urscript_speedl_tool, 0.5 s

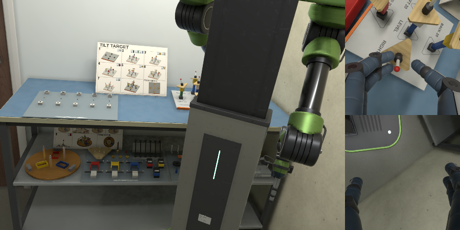R 529 751 1016, 7 98 19, 35 -21 91, 126, tips 0 -75 146, 12 74 147, -12 74 147. L 328 531 1667, -53 84 -13, -51 -20 84, 27, tips 0 23 145, 12 -21 146, -12 -22 147. Base. Camera 1509, 5 42 91, 99 -12 0

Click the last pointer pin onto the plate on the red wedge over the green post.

speedl(in_tool([0.000, 0.000, 0.000, 0.00, 0.00, 0.00]), a=5) # right
rq_move(0) # right
set_thumb([0.000, 0.000, 0.000]) # right
set_index([0.000, 0.000, 0.000]) # right
set_middle([0.000, 0.000, 0.000]) # right
speedl(in_tool([-0.001, 0.017, 0.002, 0.00, 0.00, 0.00]), a=5) # left
rq_move(200) # left
set_thumb([0.000, 0.000, 0.000]) # left
set_index([0.000, 0.000, 0.000]) # left
set_middle([0.000, 0.000, 0.000]) # left
set_base([0.000, 0.000, 0.000])
